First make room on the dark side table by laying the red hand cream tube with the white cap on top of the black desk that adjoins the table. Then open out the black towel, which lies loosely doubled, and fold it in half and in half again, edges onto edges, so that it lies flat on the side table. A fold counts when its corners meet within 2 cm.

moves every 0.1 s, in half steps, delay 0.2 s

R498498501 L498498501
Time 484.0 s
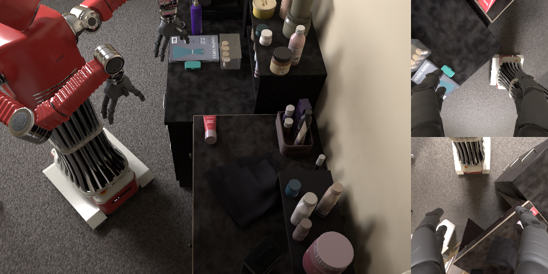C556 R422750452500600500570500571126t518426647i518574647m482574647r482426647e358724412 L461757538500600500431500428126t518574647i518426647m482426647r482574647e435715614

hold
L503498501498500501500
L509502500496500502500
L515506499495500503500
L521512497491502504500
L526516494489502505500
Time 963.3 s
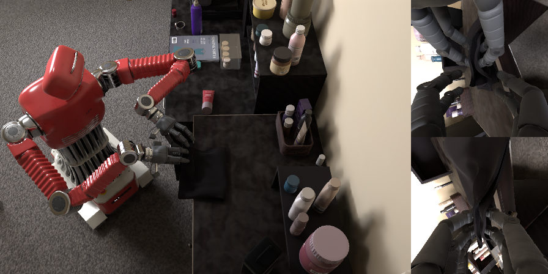C556 R475806432587545519451582530000t518492648i518508648m482509647r482493647e360820390 L477805447574540445468592524062t518539647i518461647m482461647r482539647e473788551

L506490495
L501488497t500498500i500502500m500502500r500498500
L498486501t500497500i500505500m500505500r500495500
L498486501t500493499i500510499m500510499r500490499
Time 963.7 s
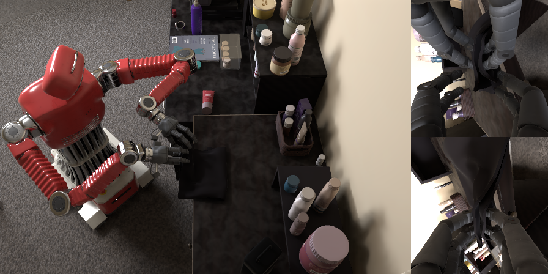C556 R475806432587545519451582530000t518492648i518508648m482509647r482493647e360820390 L479804445573540445468591524061t518539647i518461647m482461647r482539647e473788549

L499486503t500498500i500502500m500502500r500498500
L498486505t500495499i500506499m500506499r500494499
L499488507t500499500i500499500m500499500r500501500
L499488507i500501500m500501500r500499500
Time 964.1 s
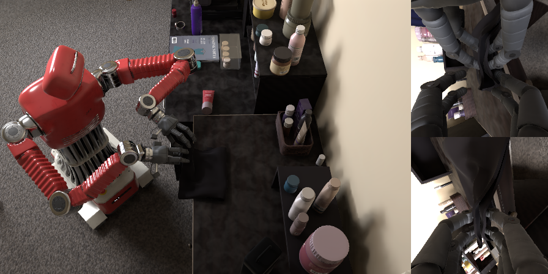C556 R475806432587545519451582530000t518492648i518508648m482509647r482493647e360820390 L479802445573540445468592524050t518534646i518468646m482467646r482532646e473787549

L499488507t500499500i500502500m500502500r500498500
L499488507t500495499i500508499m500508499r500492499
L499488507t500498500i500502500m500502500r500498500
L499490507t500497500i500504500m500504500r500496500
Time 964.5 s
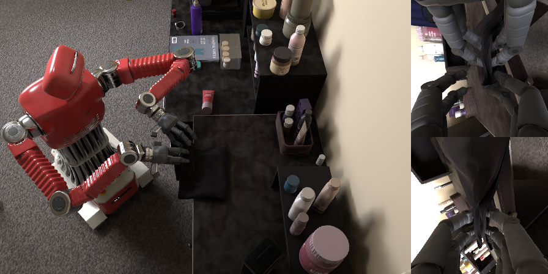C556 R475806432587545519451582530000t518492648i518508648m482509647r482493647e360820390 L479800447573540445468592524047t518532646i518469646m482469646r482531646e473786551

Lt500492499i500511498m500511498r500489498
Lt500499501i500498501m500498501r500502501
L498496501i500496501m500496501r500504501
Lt500504501
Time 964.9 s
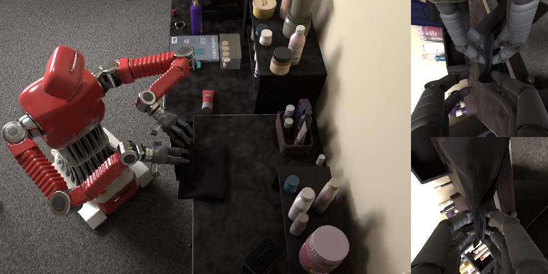C556 R475806432587545519451582530000t518492648i518508648m482509647r482493647e360820390 L479799447573540445468592524032t518526646i518477645m482477645r482523645e473786552

hold
hold
hold
L499504498t500502500i500498500m500498500r500502500
L501512497
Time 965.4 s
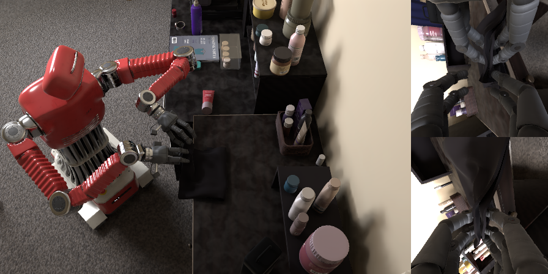C556 R475806432587545519451582530000t518492648i518508648m482509647r482493647e360820390 L479798447573540445468592524042t518529647i518471647m482471647r482529647e473786552

R496500502495498494500 L501518497t500504500i500496500m500496500r500504500
R495502503490496487500 L501516497t500501500i500499500m500499500r500501500
R495504503486496484500 L496514497t500503500i500497500m500497500r500503500
R494506501485496483500 L495514498t500501500
